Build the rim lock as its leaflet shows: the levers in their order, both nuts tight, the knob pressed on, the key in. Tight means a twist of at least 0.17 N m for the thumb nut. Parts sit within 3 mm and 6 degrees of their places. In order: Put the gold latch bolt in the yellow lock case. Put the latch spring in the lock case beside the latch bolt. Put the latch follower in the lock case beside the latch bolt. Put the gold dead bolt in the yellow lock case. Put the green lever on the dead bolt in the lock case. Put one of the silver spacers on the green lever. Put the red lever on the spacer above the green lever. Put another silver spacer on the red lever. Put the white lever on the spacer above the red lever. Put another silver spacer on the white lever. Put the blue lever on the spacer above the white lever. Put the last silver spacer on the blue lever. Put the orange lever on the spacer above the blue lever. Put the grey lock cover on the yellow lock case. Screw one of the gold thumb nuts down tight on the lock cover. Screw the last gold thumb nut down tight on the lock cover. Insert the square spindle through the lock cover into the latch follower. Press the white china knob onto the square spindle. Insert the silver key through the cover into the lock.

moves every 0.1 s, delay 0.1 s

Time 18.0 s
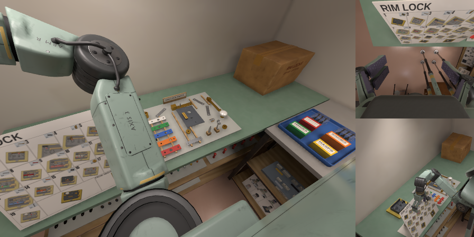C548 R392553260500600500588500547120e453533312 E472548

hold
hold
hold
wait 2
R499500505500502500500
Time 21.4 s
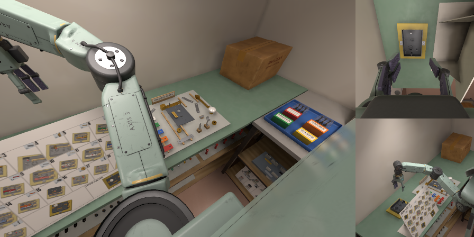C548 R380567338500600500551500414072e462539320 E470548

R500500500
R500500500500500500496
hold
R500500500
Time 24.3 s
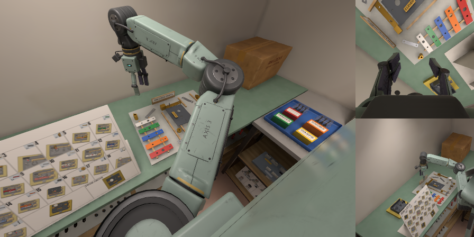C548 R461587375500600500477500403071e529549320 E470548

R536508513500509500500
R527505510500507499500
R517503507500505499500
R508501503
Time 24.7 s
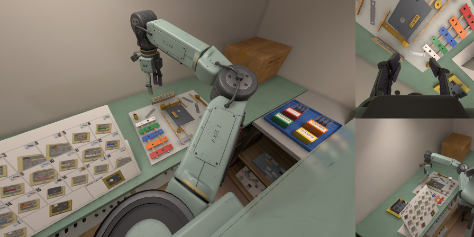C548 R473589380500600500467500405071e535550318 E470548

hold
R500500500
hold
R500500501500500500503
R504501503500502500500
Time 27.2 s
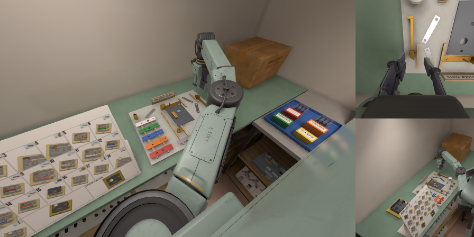C548 R531612411500600499414500449045e533563322 E470548

hold
R501504502501500500496
R502510503501500500489
R503519505500500500500
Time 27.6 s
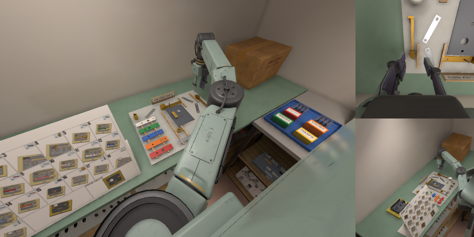C548 R531613412500600500414500449041e534564322 E470548

R502524506500500500493
R501524505
R501519503500500500500
R501514502
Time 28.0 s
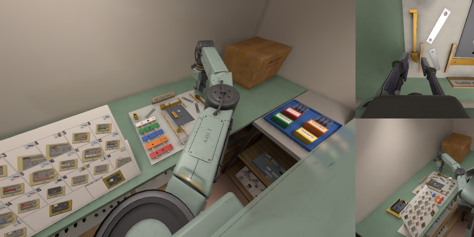C548 R532622414500600500414500449031e532569324 E470548

R500511501
R500507500
R500504500
R500502500
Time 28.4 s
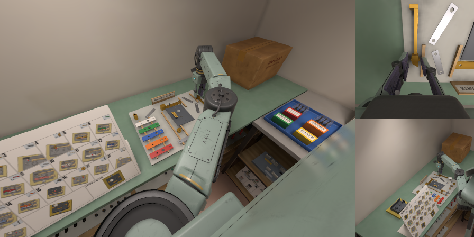C548 R532626414500600500414500449031e532570324 E470548

hold
hold
hold
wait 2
R500500499500500500503
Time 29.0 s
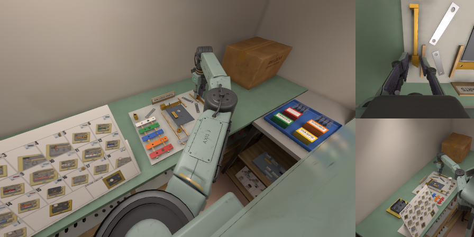C548 R532626414500600500414500449031e532570324 E470548

R499500499
R499500499500500500496
R498500499
hold
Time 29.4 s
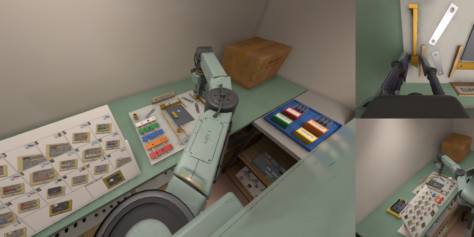C548 R532626414500600500414500449027e533570323 E470548

hold
hold
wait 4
R500500500500500500483
hold
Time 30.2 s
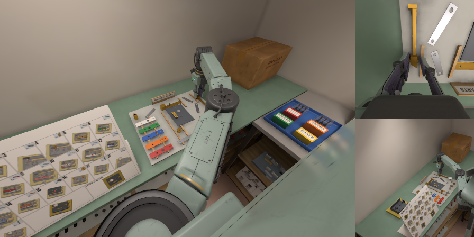C548 R532626413500600500414500449025e533570323 E470548

hold
hold
hold
hold
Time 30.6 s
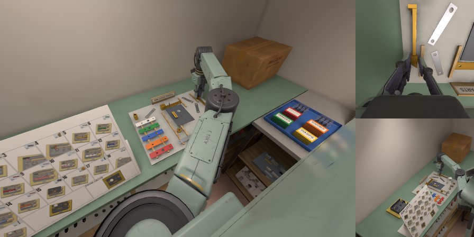C548 R532626414500600500414500449019e533570323 E470548

hold
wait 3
R500498499
R500496499
R500492500
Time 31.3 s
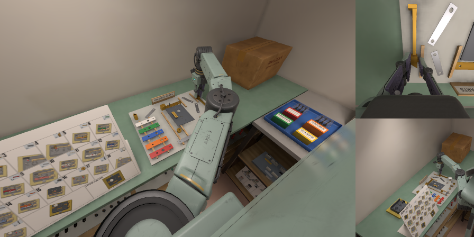C548 R531626413500600500414500449019e534570323 E470548

R499488500
R498482500
R498477500
R497474501
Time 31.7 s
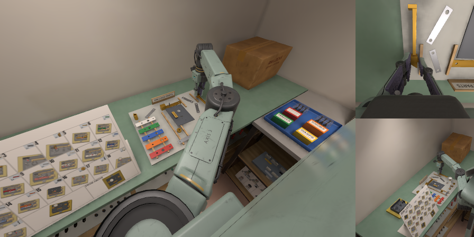C548 R531621413500600500414500449019e532567323 E470548

R496475501
R497481501
R499488500
R500494500
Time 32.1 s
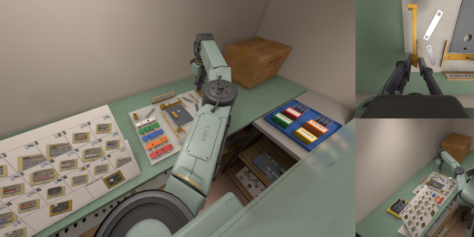C548 R530612414500600500414500449019e529563324 E470548

hold
hold
hold
hold
Re498493500
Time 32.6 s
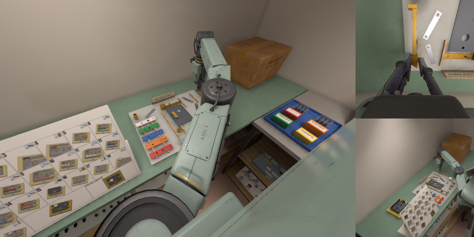C548 R530611414500600500414500449019e529563324 E470548

Re497488499
Re496486499
Re496488499
R500499500e495488499
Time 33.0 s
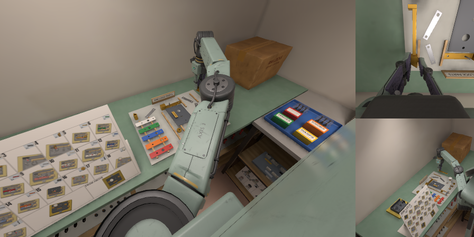C548 R530611414500600500414500449019e528558324 E470548

Re494489500
Re494490500
hold
hold
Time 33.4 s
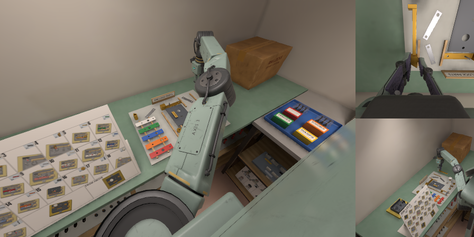C548 R530611414500600500414500449019e526554324 E470548

hold
R495497498
R489494496
R478488493500501500500
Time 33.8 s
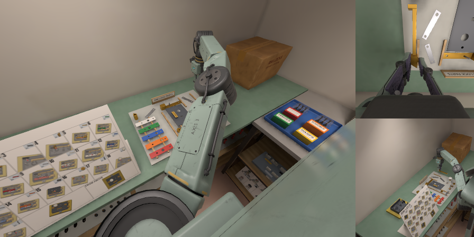C548 R528610413500600500414500449019e526552323 E470548

R469485490500502500500
R462486488499504500500
R460489486499508500500e503486493
R458494484499512500500e507493494
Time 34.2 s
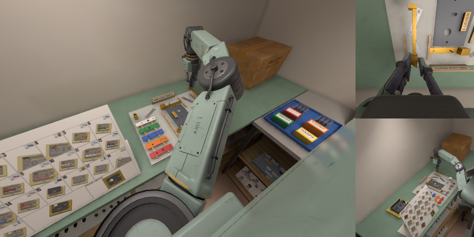C548 R513605408500600500411500455019e528545319 E470548

R458497484500515500500e508499496
R457499483500516501500e506504498
R457499483500516501500e503505500
R456499483499517501500e500507503
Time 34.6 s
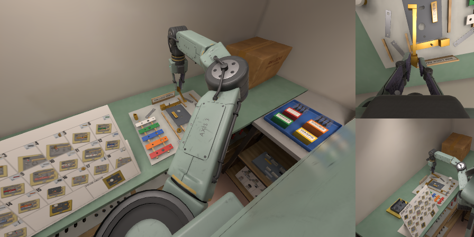C548 R496604401500600500403500476019e530545318 E470548

R457498483499517500500
R458499483499517500500e492498503
R456499483500517500500e492504505
R456499483500517500500
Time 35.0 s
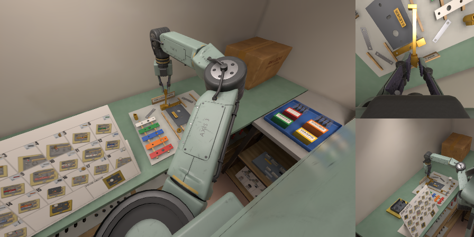C548 R477604394500600500400500500019e528546320 E470548

R458500483500516500500
R457500482499516501500e486501507
R457499482499517501500e486507509
R457499483500517500500
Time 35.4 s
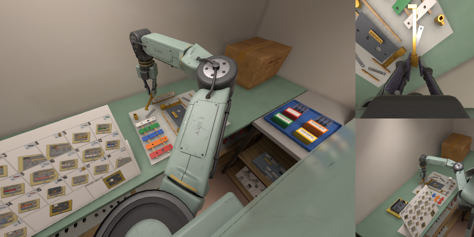C548 R460604387500600500403500524019e523547322 E470548

R457498483500517500500
R457498482500516500500
R457499483500516500500e477498506
R457499483500516500500e476508509
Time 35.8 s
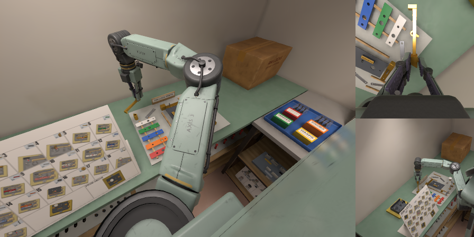C548 R442604380500600500411500546019e513546325 E470548

R457499483499517501500
R457499483499517501500
R457499483500517500500
R458499483501516500500
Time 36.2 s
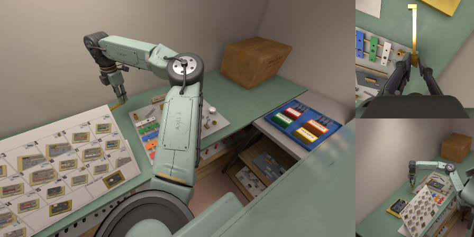C548 R424603373500600500425500566019e502546328 E470548

R457499483501515500500
R458500483501513499500
R459501482502511497500
R460502481503508496500
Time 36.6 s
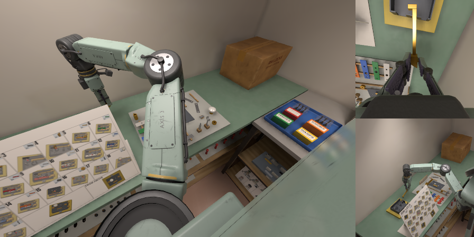C548 R407603366503600501439501579019e487545328 E470548

R460502481504506495500
R460503481504506495500
R463504482504506495500
R472507486503504496500
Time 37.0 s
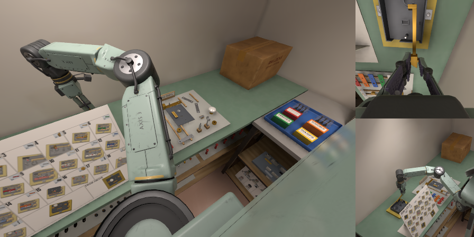C548 R390605358511599506447501585019e469545325 E470548

R482510491502502498500
R491513496501501499500
R496513499
R500511500
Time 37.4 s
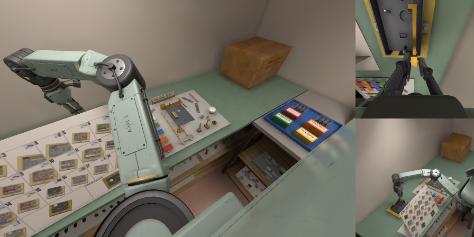C548 R385610356514599508449500586019e463547324 E470548

R501507500
hold
R500500500
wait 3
Re498488495
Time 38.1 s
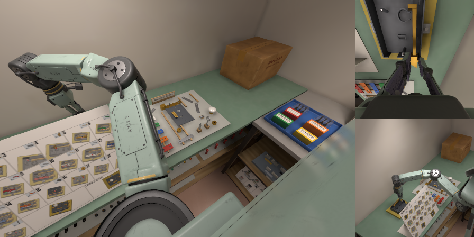C548 R385612356514599508448500586019e464548324 E470548

Re495479490
Re494475487
Re493478487
Re492480487
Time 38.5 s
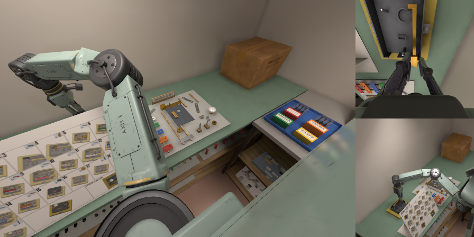C548 R385612356514599508448500586019e461540320 E470548

Re494486490
hold
hold
R500501500
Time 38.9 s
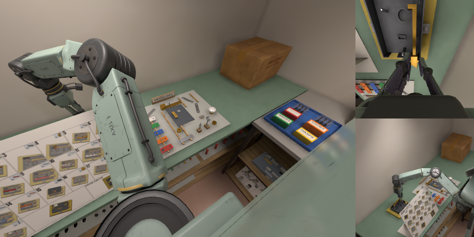C548 R385612356514599508448500586019e460536317 E470548

R500501500e502504503
R500503500
R500504501e503508505
R500504501
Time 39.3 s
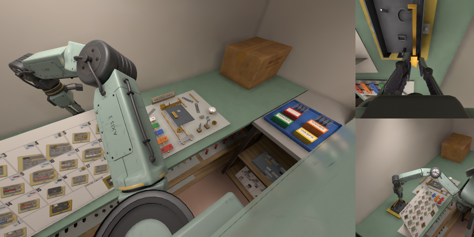C548 R385613356514599508448500586019e460538319 E470548

R500504501e503508505
R500503501500501500500
R500502500e502507505
R500500500
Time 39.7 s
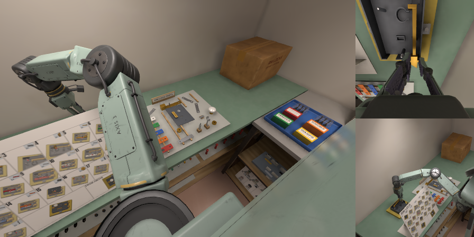C548 R385615356514599508449500586019e461541320 E470548

hold
hold
hold
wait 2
R500500500e502505503
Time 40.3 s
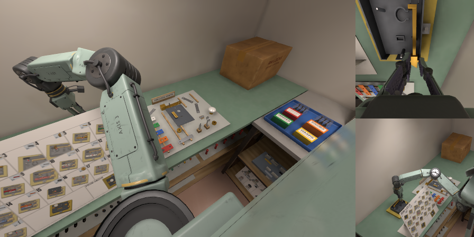C548 R385615356514599508449500586019e461542321 E470548

R500502500
R500504500e503509505
R500504500
R500504500e503509504
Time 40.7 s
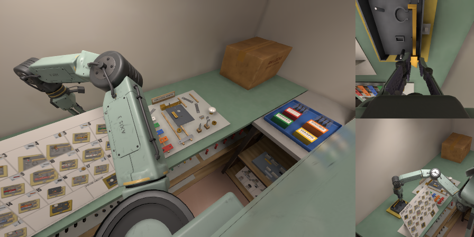C548 R385616356514599508449500586019e462545323 E470548

R500503500
R500503500e503508504
R500502500
hold
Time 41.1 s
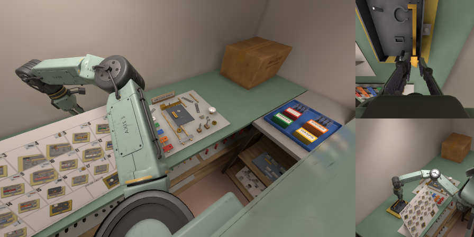C548 R385618356514599508449500586019e463548324 E470548

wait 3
R500500500
hold
hold
R500500500500500500515
R500500500500500500509
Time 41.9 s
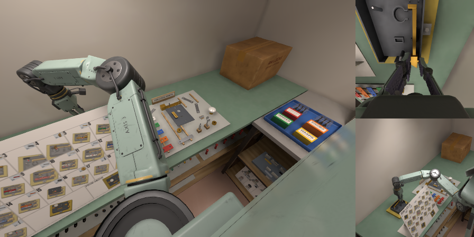C548 R385618356514599508449500586020e463548324 E470548

hold
hold
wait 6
R500498500
R499497500
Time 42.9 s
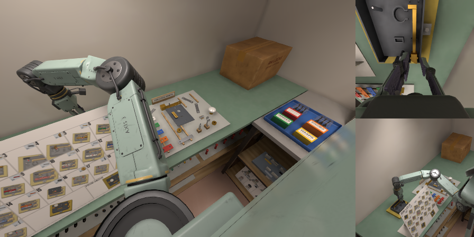C548 R385618356514599508449500586028e463548324 E470548

R496496499499500502500
R492496499498499504500
R487497499497500506500
R483499499496500508500
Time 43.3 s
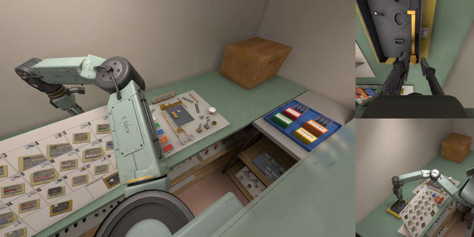C548 R382616356509599505449500586028e462548324 E470548

R483501499496500508500
R487504499496500506500
R492508499498500504500
R495511500499500502500
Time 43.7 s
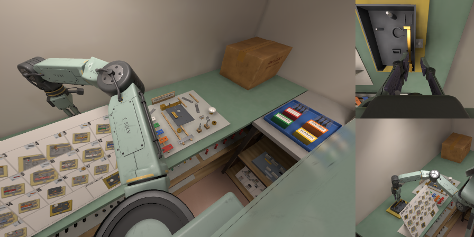C548 R377618356500600500449500586028e462552325 E470548

R499510500
R500509500
R501507500
hold
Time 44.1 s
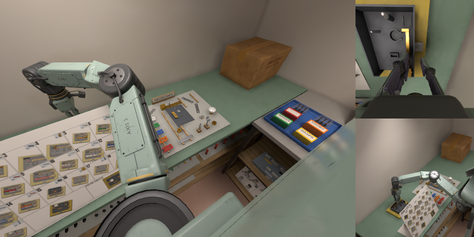C548 R376622356500600500449500586028e462553326 E470548

R501501501
R502500501
R502500502
R502500502
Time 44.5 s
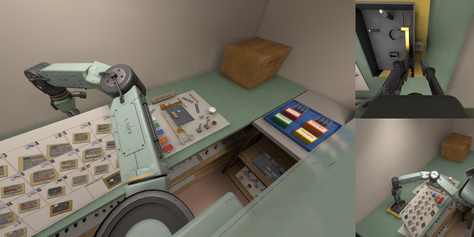C548 R377622356500600500449500586028e462553326 E470548

R502500501
hold
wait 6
R500499500
R499496499
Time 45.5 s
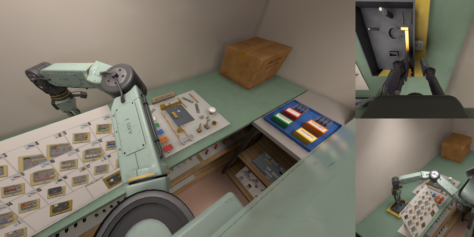C548 R377622356500600500449500586028e463553326 E470548

R498491499
R498483499
R499478500
R504475501
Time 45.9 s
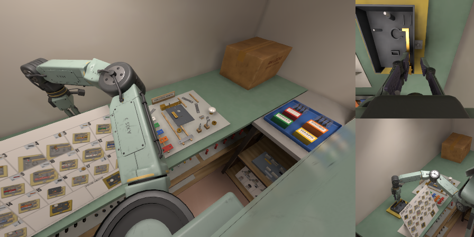C548 R377616356500600500449500586028e462551325 E470548

R510476503
R521482506
R531487509e530495506
R539490511e539501509
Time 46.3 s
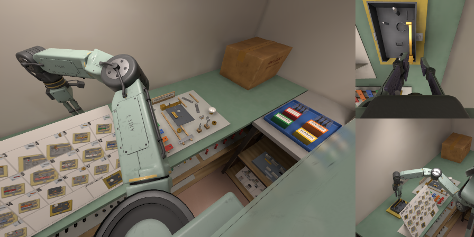C548 R385608358500600500449499586028e470546326 E470548

R543491512
R544493511e541501506
R545493510e541505505
R545495508
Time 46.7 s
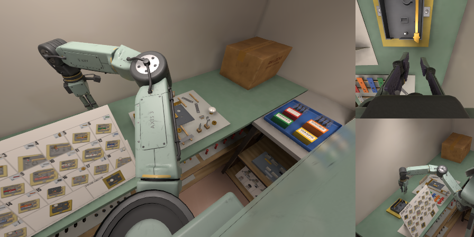C548 R403604363499600500449499586028e487547329 E470548

R546495505
R547496502
R547498500
R547500500e543501493
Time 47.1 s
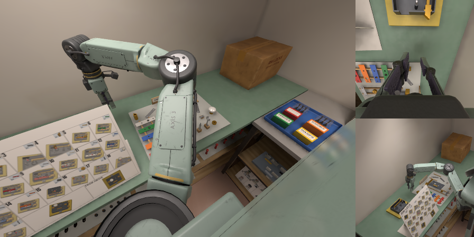C548 R422602364499600501449499586028e505545327 E470548

R546500500499500500503e542512495
R546500500499500500503
R547500500e539508489
R546499499500500499496
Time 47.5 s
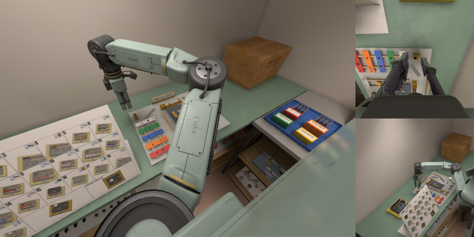C548 R441602364499600500449499586031e523548323 E470548

R546499499500500499495
R547499500
R547499500
R547499500
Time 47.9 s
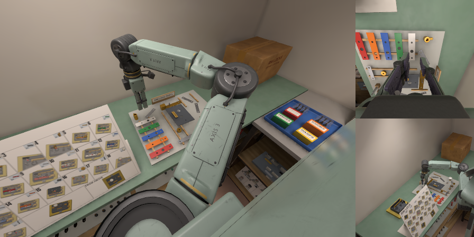C548 R461602364499600501449499586026e538549315 E470548

R545499499
R545500499
R546500500
R546500500
